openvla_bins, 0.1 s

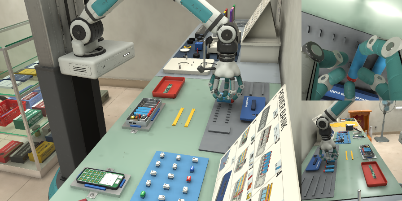R 295 -16 1200, 5 92 39, 82 -26 50, 33, tips 0 -22 143, 32 -14 147, 10 13 140, -24 27 147, -16 -5 141. Base. Camera 1343, -7 -90 -44

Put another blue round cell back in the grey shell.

117 124 127 128 127 130 30 128 128 128 128 128 128 128 128 128 128 128 128 128 128 128 128 128 128
